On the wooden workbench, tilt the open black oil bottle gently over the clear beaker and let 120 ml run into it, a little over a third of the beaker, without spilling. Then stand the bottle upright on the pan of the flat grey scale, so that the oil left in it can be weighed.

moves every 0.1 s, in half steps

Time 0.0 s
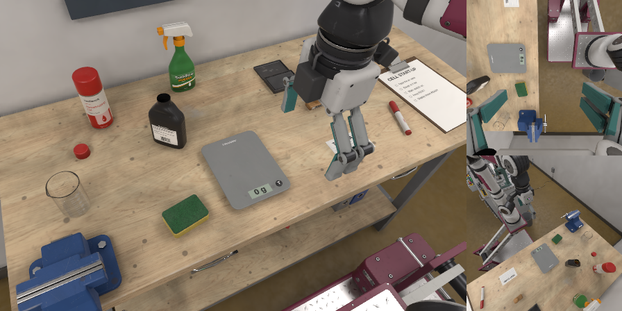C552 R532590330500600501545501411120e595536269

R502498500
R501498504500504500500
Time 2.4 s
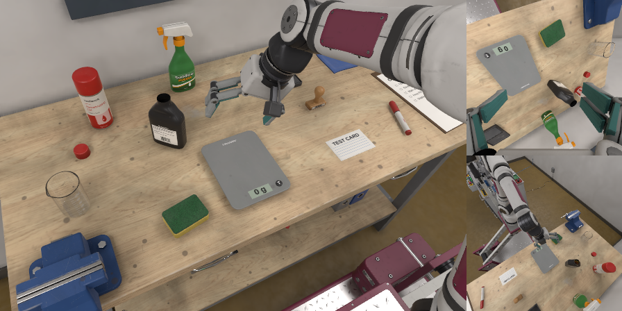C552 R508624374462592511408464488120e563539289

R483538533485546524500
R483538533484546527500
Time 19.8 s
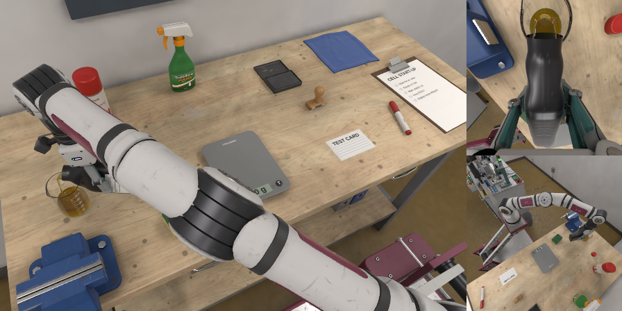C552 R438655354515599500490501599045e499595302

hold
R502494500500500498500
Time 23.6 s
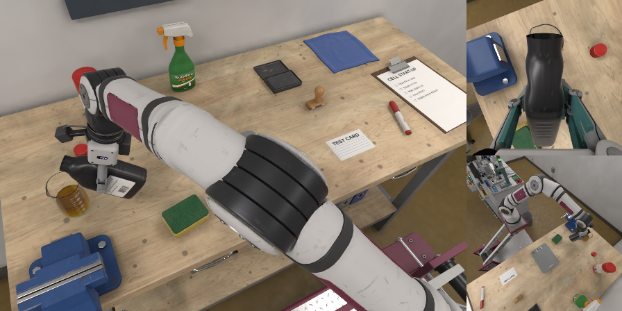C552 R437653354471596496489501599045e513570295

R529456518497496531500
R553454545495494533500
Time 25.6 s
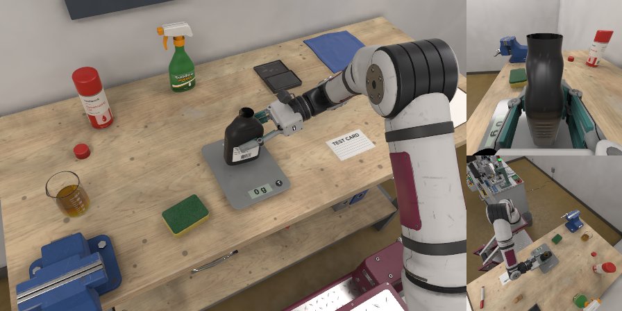C552 R512656386412533466464500593045e565573345

hold
hold
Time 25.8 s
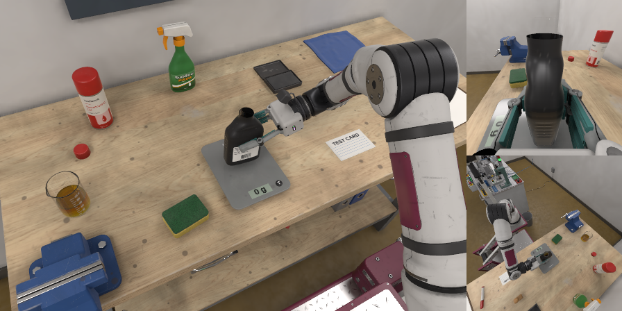C552 R512656386412533466464500593045e565573345

hold
R500494498
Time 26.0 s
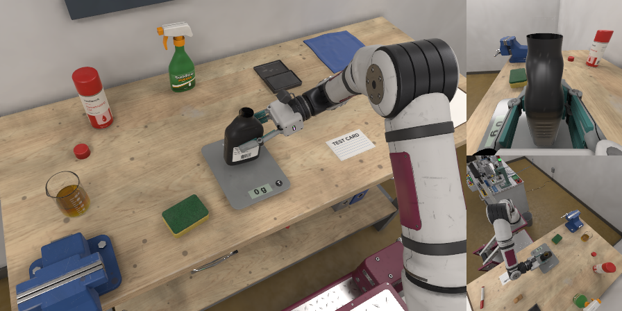C552 R512656386412533466464500593045e565573345

hold
hold
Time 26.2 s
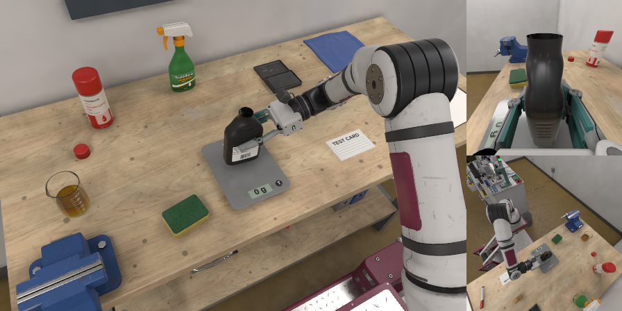C552 R512656386412533466463500593045e565573344

hold
R504500497
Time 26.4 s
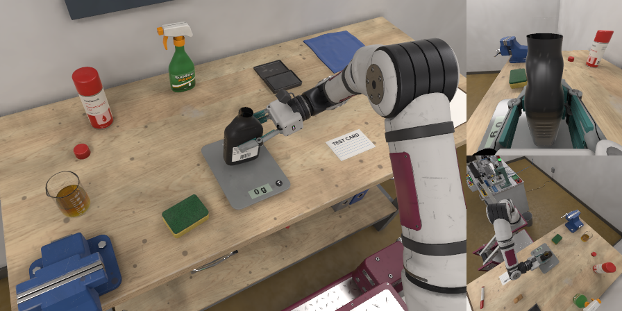C552 R512656386412533466463500593045e565573344

R504506497
R504510497500502502500
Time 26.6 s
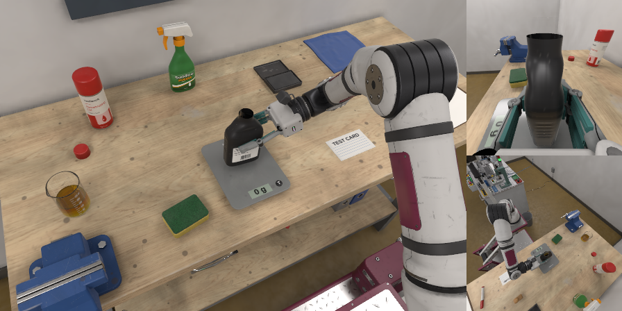C552 R512657386412533466464500593045e565573345

R502510498
R502510498500500500500
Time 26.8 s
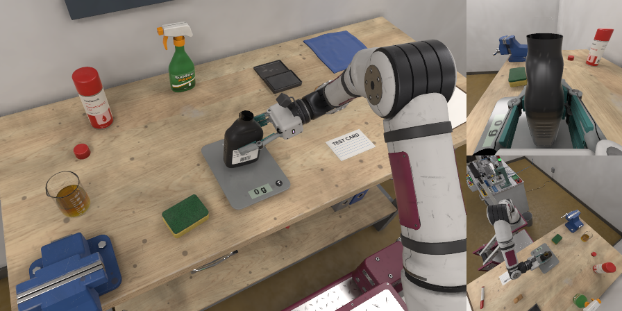C552 R512659385412532466464500593045e565574345

R502508500
R504504499
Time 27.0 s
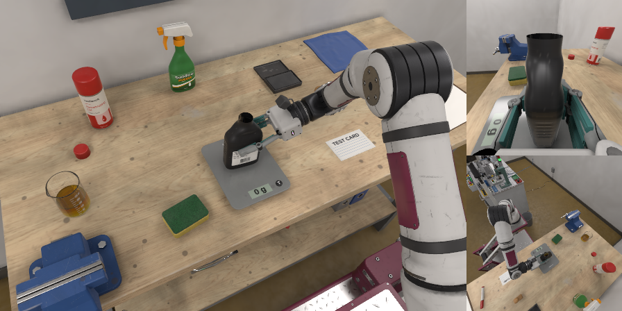C552 R512660385412533466464500593045e565575346

hold
R502498500
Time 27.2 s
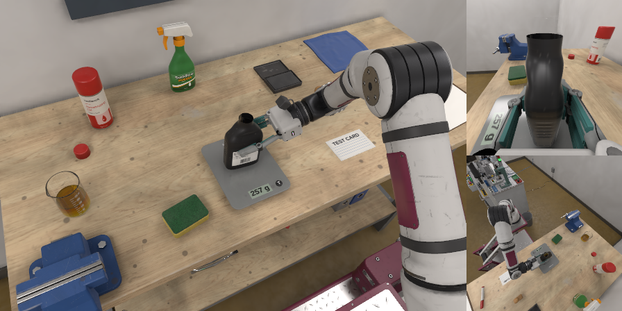C552 R512660385412533466464500593045e565575346

hold
hold
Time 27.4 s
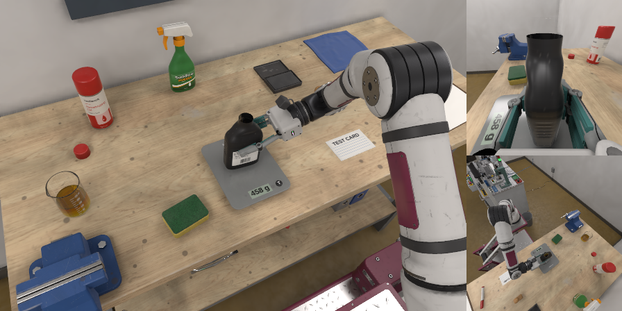C552 R512660386412533466464500593045e565575346

hold
R502496500
